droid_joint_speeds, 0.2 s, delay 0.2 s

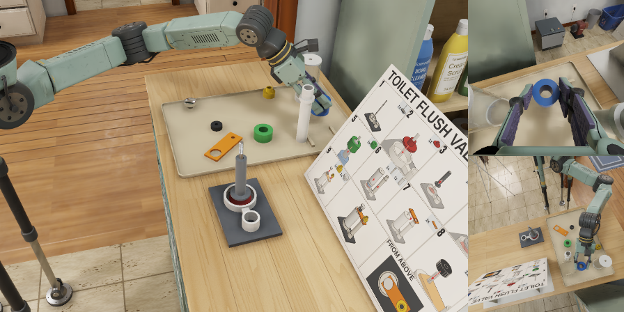R joints -36 89 70 83 112 70 -25, 957 -94 938, 64 -24 -73, -35 -94 0, 46. Torso joints 579. Base. Camera 513 -931 1565, 19 72 -66, 97 -25 1

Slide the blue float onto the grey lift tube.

[-0.02, 0.33, -0.23, -0.04, -0.29, 0.28, 0.16, 0.68, 0.000, 0.000, 0.000, 0.00]
